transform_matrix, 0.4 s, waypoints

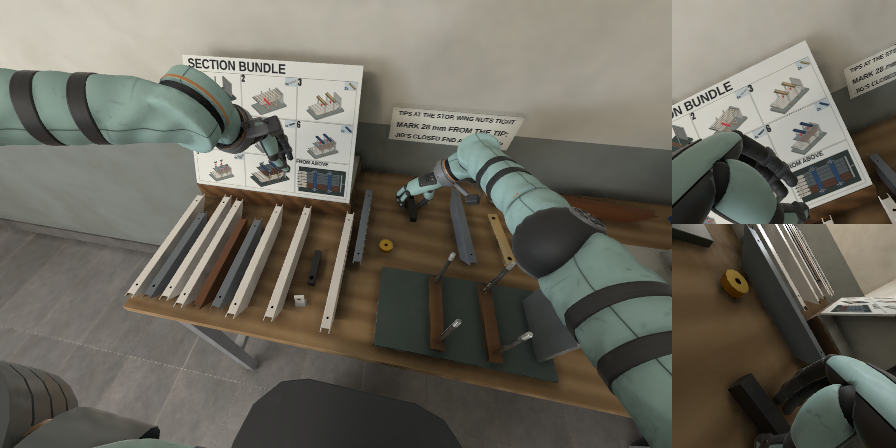R 635 -76 19, 17 2 -98, -13 99 0, 30, tips 13 18 104, 17 61 106, 4 61 105. L 491 192 237, 12 -32 -94, -97 -23 -5, 16, tips 13 -25 104, 17 -53 105, 3 -53 105. Base. Head 12 46. Camera 124 18 547, 60 14 -78, 20 -98 -2
right matrix: -0.976 -0.128 0.175 0.635 -0.126 0.992 0.024 -0.076 -0.176 0.001 -0.984 0.019; gripper: 0.030; thumb: 0.013 0.018 0.104; index: 0.017 0.061 0.106; middle: 0.004 0.061 0.105
left matrix: 0.198 -0.972 0.125 0.491 -0.918 -0.229 -0.325 0.192 0.344 -0.050 -0.937 0.237; gripper: 0.016; thumb: 0.013 -0.025 0.104; index: 0.017 -0.053 0.105; middle: 0.003 -0.053 0.105
base: 0.000 0.000 0.000
head: 0.201 0.800

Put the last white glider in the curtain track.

right matrix: -0.977 -0.128 0.172 0.634 -0.126 0.992 0.023 -0.077 -0.174 0.001 -0.985 0.019; gripper: 0.024; thumb: 0.013 0.022 0.105; index: 0.017 0.056 0.106; middle: 0.004 0.056 0.105
left matrix: 0.198 -0.972 0.125 0.492 -0.918 -0.229 -0.323 0.191 0.343 -0.050 -0.938 0.237; thumb: 0.012 -0.024 0.104; index: 0.017 -0.054 0.105
head: 0.204 0.799
